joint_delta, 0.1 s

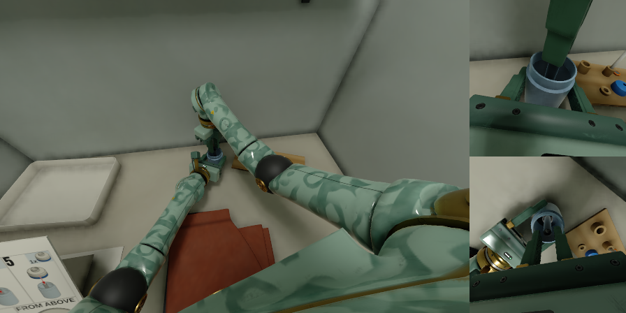R joints 52 -5 -14 61 136 137 115, 574 -136 106, 0 0 -100, 48 -88 0, 22. L joints 33 -11 -41 50 46 -7 147, 578 -140 41, 70 -65 -30, -68 -74 0, 63. Torso joints 369. Base. Camera 125 -30 601, 58 -25 -77, -39 -92 0

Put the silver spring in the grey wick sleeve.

R500500500500500500500507 L500500500499500500500490 B500500500
